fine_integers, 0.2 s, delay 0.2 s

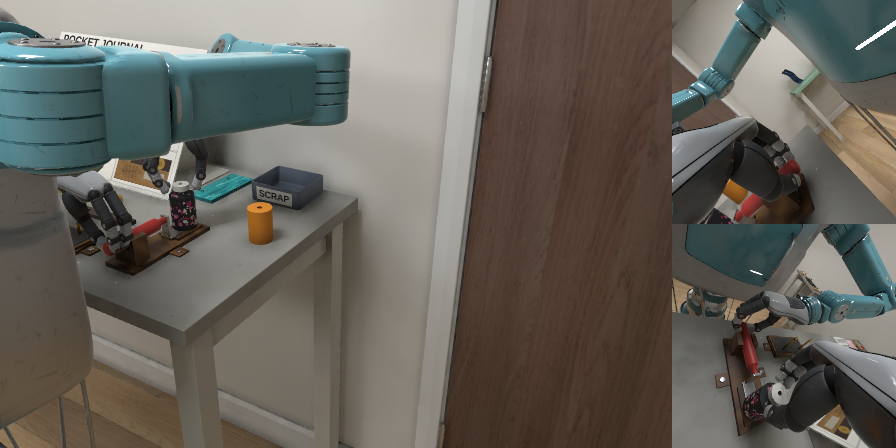R 458 2 894, 0 -1 -100, -60 80 -1, 35, tips 15 21 124, 24 72 125, 6 71 125. L 305 6 850, 0 -40 -92, 1 92 -40, 17, tips 15 -31 124, 23 -63 125, 6 -64 125. Base. Camera -216 -665 1277, 78 43 -45, 49 -87 1
45761,179,89377,9970,-29766,131,3526,1507,2127,12393,2371,7165,12511,608,7142,12535,30476,579,85009,131,30762,-6356,1729,1510,-3104,12396,2315,-6293,12534,650,-6374,12524,0,0,0

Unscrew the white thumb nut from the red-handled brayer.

45846,151,89417,-1629,-31418,4,3504,1528,2128,12386,2370,7173,12509,608,7164,12542,30488,573,84973,145,30759,-6352,256,1601,-4112,12104,2194,-5391,12247,618,-5987,12434,-1,0,0
